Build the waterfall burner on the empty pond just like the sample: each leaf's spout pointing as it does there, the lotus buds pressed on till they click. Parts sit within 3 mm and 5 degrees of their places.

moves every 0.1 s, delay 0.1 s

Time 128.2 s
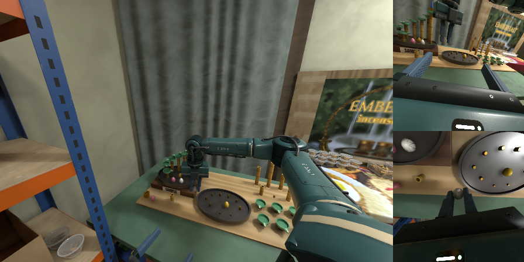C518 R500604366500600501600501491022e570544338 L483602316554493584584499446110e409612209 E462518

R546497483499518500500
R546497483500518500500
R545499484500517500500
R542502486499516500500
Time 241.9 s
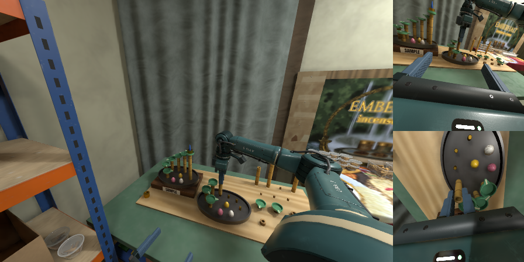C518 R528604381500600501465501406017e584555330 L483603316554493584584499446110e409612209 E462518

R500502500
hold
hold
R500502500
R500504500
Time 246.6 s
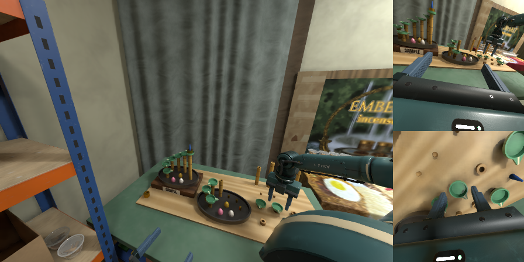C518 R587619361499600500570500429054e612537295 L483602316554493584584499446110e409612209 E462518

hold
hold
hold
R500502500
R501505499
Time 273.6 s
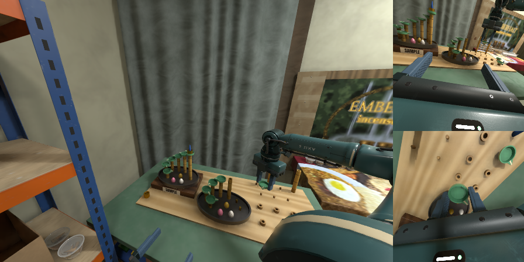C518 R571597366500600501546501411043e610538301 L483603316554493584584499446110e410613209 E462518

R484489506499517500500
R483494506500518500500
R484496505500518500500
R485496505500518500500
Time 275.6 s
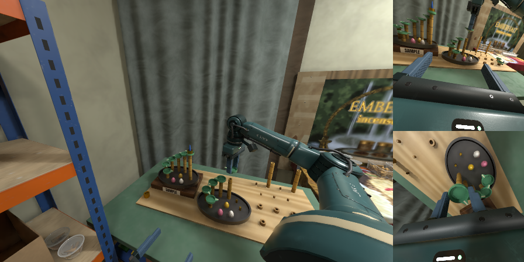C518 R538586377500600500429501430043e590552326 L483603316554493584584499446110e410613209 E462518

R500508499
R500506499500500500500
R500506500
R501506500
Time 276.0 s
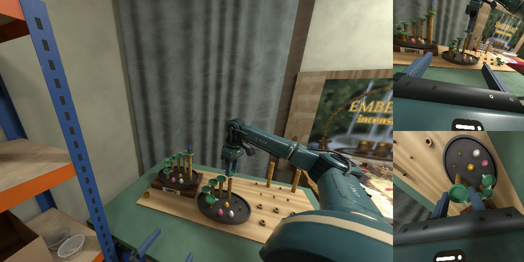C518 R538590377500600501428501431043e591552326 L483603316554493584584499446110e410613209 E462518

R501504500
hold
hold
R499502501500499500500
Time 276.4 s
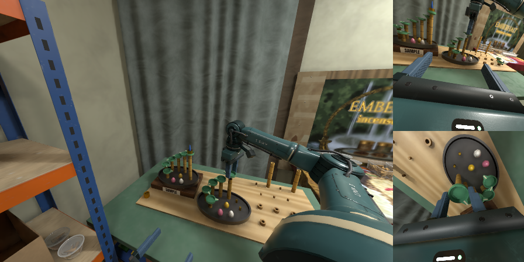C518 R538592377500600501428501431043e591552325 L483603316554493584584499446110e410613209 E462518

R499503502
R499503501500499500500
R499503500
R500503500
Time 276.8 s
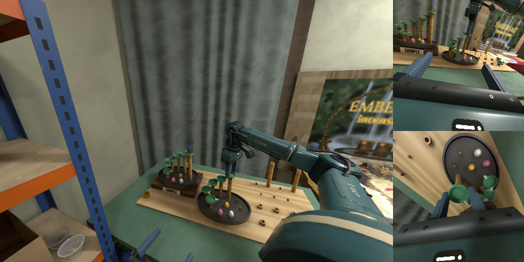C518 R538593378500600501429501430043e591553326 L483603316554493584584499446110e410613209 E462518

R500503501
R500503501
hold
R500501500
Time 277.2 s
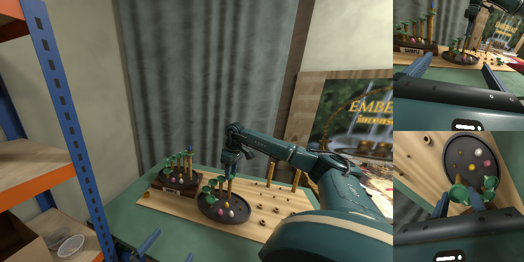C518 R538594378500600501429501430043e591553326 L483603316554493584584499446110e410613209 E462518

hold
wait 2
R500501499
R501502499
R501503499
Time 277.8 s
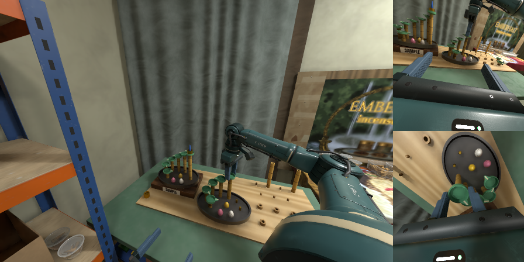C518 R538595378500600501429501430043e591553325 L483603316554493584584499446110e410613209 E462518

R500503500
R499503500
R499502501
hold
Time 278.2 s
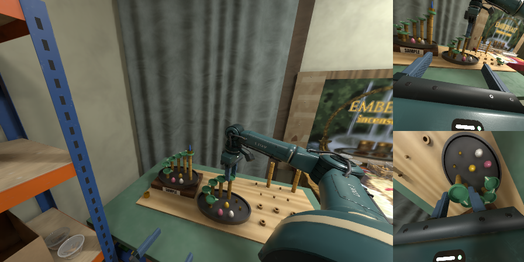C518 R538596378500600501429501430043e591553325 L483603316554493584584499446110e410613209 E462518

hold
hold
R500500500500500500511
hold
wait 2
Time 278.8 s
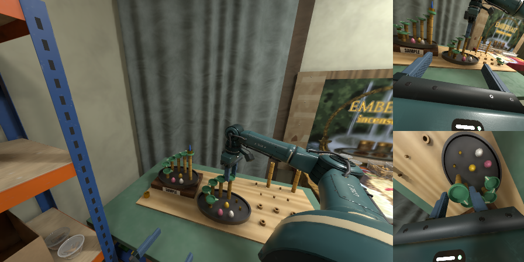C518 R538596378500600501429501430052e591553325 L483603316554493584584499446110e410613209 E462518

R500495499
R500485499
R501477499
R503475500
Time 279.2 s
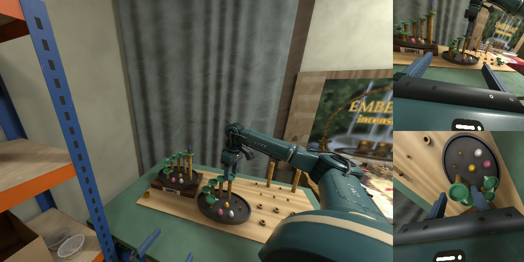C518 R538593377500600501429501430054e591553326 L483603316554493584584499446110e410613209 E462518

R514479501
R530485502500501500500
R543491501500503500500
R549496500500503500500
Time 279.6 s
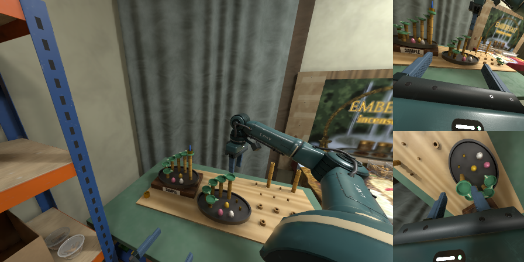C518 R545584378500600501429501430054e593550324 L483603316554493584584499446110e410613209 E462518

R550499498500502500500
R550501496500502500500e521488474
R549501496500503500500
R549500498500503500500
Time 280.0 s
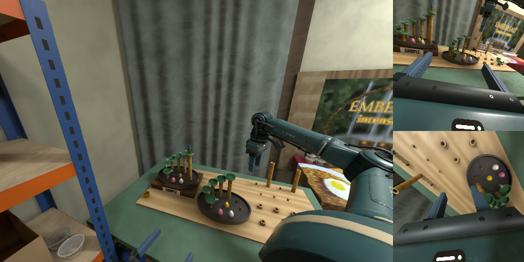C518 R566583377500600501426501433054e603543313 L483602316554493584584499446110e409612209 E462518

R550500500500502500500
R552500502500502499500
R552500505500503499497e504498493
R550500508500503500507e501502499
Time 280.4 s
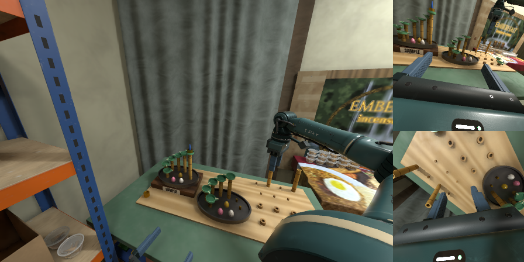C518 R588582377500600501423500436054e608539305 L483602316554493584584499446110e409612209 E462518

R547500513500502500497
R545501518500502499500
R540502520500502499497
R534502518
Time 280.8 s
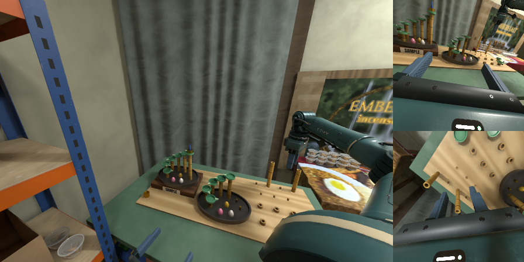C518 R610583382500600500421500439048e606541308 L483602316554493584584499446110e409612209 E462518

R530501516501501499497
R526504514
R520512511500501499497
R513517509
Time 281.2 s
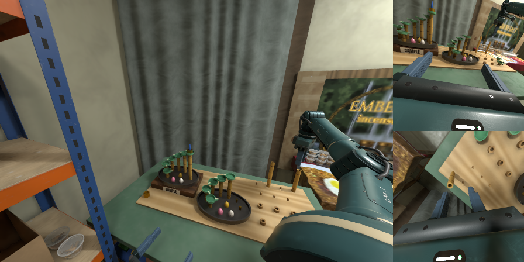C518 R624584389500600501420500440042e597547320 L483602316554493584584499446110e409612209 E462518

R506515505500500499497
R501512502
R501509502
R500508502
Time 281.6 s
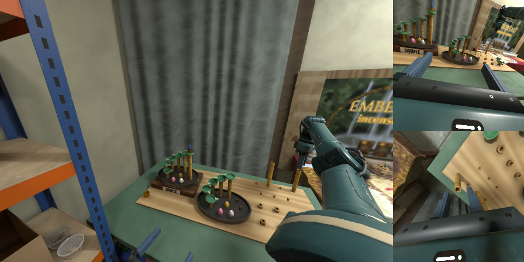C518 R627590391500600501420500440036e592548325 L483602316554493584584499446110e409612209 E462518

R499508502
R500507500
R499503500500500500503
hold
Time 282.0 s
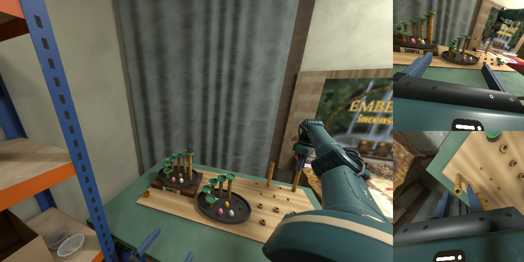C518 R627594391500600501420501440036e592549325 L483602316554493584584499446110e409612209 E462518

R500500500500500500497
hold
R500500500500500500497
hold
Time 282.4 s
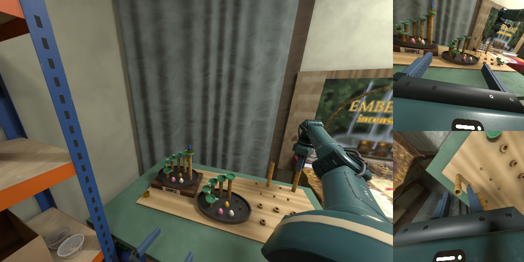C518 R627594391500600501420501440036e592549324 L483602316554493584584499446110e409612209 E462518

hold
R501504500
R501507500
R500507501500500500503
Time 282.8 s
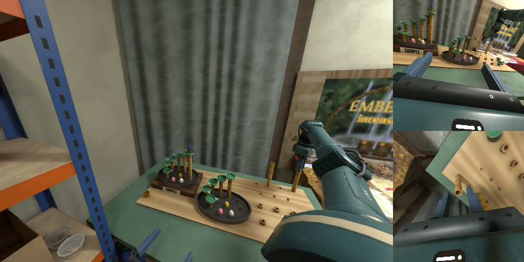C518 R627595391500600501420501440036e592549324 L483602316554493584584499446110e409612209 E462518

R500506501
R499507501500500500497
R500507500
R500507500
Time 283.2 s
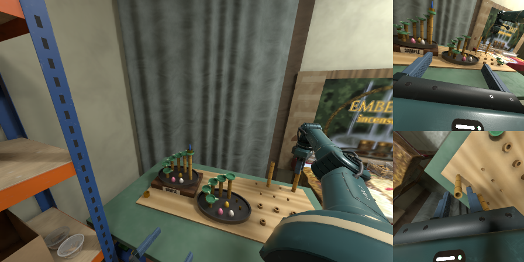C518 R627598391500600501420501440035e592550325 L483602316554493584584499446110e409612209 E462518

R500507500
hold
R500501500
R500500500500500500503
